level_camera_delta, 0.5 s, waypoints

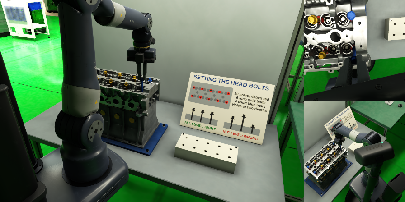R -38 371 887, 0 100 0, 98 0 -19, 12. Base. Camera 718, 1 48 88, 100 -1 0

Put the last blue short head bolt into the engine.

R500538501500500500488 B500500500
